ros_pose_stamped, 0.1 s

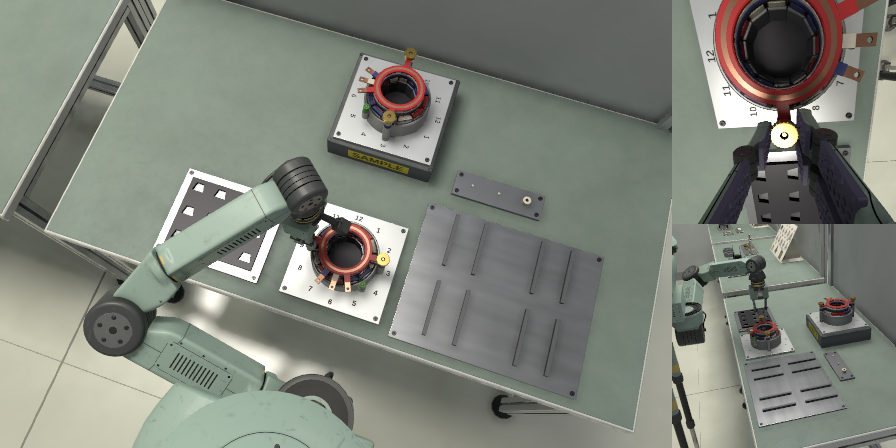R 546 128 117, 0 0 -100, -100 6 0, 23. Base. Camera 246 -37 1193, 30 11 -95, 33 -94 0
pose: {position: {x: 0.5462, y: 0.1282, z: 0.1168}, orientation: {x: 0.684, y: -0.730, z: 0.000, w: 0.002}}
gripper: {position: 0.0230}
base: {forward: 0.0000, left: 0.0000, turn_left: 0.000}

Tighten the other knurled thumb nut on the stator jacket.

pose: {position: {x: 0.5462, y: 0.1282, z: 0.1168}, orientation: {x: 0.468, y: -0.884, z: 0.000, w: 0.002}}
gripper: {position: 0.0176}
base: {forward: 0.0001, left: -0.0001, turn_left: 0.000}
